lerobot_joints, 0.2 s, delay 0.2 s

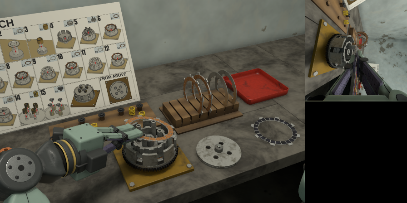R joints -90 53 61 113 54 85 -40, 622 83 112, 25 -93 -28, 8 -27 96, 1. Torso joints 565. Base. Camera 167 286 538, 71 -41 -57, -51 -86 -3
{"j1.pos": -89.8, "j2.pos": 53.3, "j3.pos": 61.1, "j4.pos": 113.0, "j5.pos": 53.8, "j6.pos": 85.1, "j7.pos": -40.4, "grip.pos": 1, "t1.pos": 565.4, "forward.pos": 0.0, "left.pos": 0.0, "turn_left.pos": 0.0}

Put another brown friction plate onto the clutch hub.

{"j1.pos": -90.3, "j2.pos": 52.0, "j3.pos": 62.0, "j4.pos": 112.8, "j5.pos": 54.8, "j6.pos": 85.5, "j7.pos": -38.8, "grip.pos": 0, "t1.pos": 565.4, "forward.pos": -0.1, "left.pos": 0.0, "turn_left.pos": 0.0}
